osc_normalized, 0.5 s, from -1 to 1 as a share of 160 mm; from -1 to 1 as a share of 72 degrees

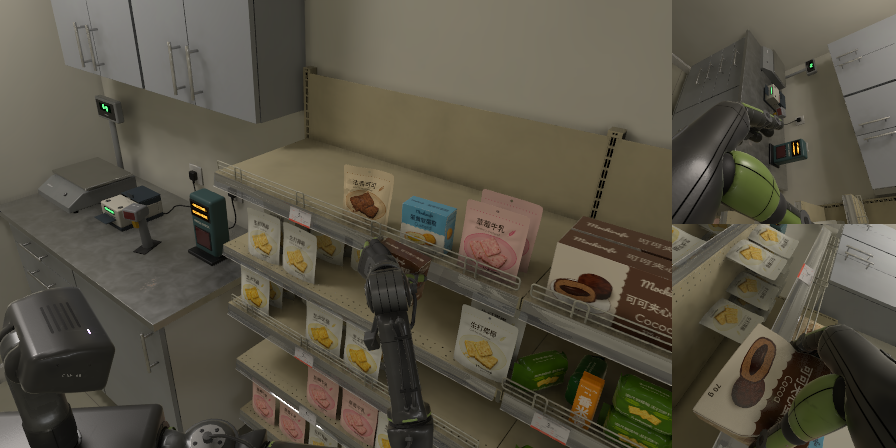R 327 -568 1405, 65 -68 -35, 72 69 0, 92, tips 17 -8 124, 21 99 126, 4 98 126, -12 98 121, -28 95 107. L 296 303 1439, 72 -68 12, -68 -67 28, 96, tips 15 12 123, 21 -106 124, 4 -106 125, -13 -107 122, -28 -104 102. Camera -563 -371 1991, 88 -7 -48, -8 -100 1

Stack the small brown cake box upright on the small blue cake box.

[0.044, -0.002, 0.624, -0.001, -0.007, -0.009, -0.58, 0.000, 0.000, 0.000, 0.000, 0.000, 0.000, 0.000, 0.000, 0.000, 0.001, 0.017, 0.003, 0.000, 0.000, 0.000, 0.009, -0.003, -0.001, 0.000, 0.000, 0.000, -1.00, 0.000, 0.000, 0.000, 0.000, 0.000, 0.000, 0.000, 0.000, 0.000, 0.000, 0.000, 0.000, 0.000, 0.000, 0.000]
